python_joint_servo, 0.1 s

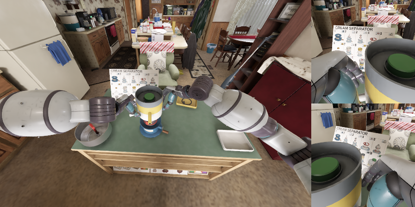R joints 66 47 -48 122 55 -63 59, 641 -43 1008, -10 49 -87, 98 21 0, 50, tips 22 23 154, 30 93 155, 6 93 155. L joints 102 60 -97 139 29 -73 125, 589 113 1008, 21 -45 -87, -91 -42 0, 50, tips 21 -22 153, 30 -93 154, 5 -93 154. Torso joints 489. Base. Head 0 45. Camera 192 0 1457, 71 0 -71, 0 -100 0
right.servo_j([1.143, 0.819, -0.842, 2.130, 0.954, -1.108, 1.023])
right.gripper.move(0.050)
right.move_thumb(0.022, 0.023, 0.154)
right.move_index(0.030, 0.093, 0.155)
right.move_middle(0.006, 0.093, 0.155)
left.servo_j([1.779, 1.045, -1.685, 2.431, 0.514, -1.270, 2.181])
left.gripper.move(0.050)
left.move_thumb(0.021, -0.022, 0.153)
left.move_index(0.030, -0.093, 0.154)
left.move_middle(0.005, -0.093, 0.154)
torso.move(0.489)
base.move(0.000, 0.000, 0.000)
head.move(0.002, 0.784)

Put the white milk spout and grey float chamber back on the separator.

right.servo_j([1.125, 0.815, -0.847, 2.129, 0.933, -1.094, 1.030])
right.gripper.move(0.035)
right.move_thumb(0.029, 0.026, 0.153)
right.move_index(0.030, 0.091, 0.154)
right.move_middle(0.006, 0.092, 0.154)
left.servo_j([1.757, 1.039, -1.690, 2.423, 0.485, -1.258, 2.187])
left.gripper.move(0.035)
left.move_thumb(0.026, -0.025, 0.153)
left.move_index(0.031, -0.088, 0.154)
left.move_middle(0.005, -0.093, 0.155)
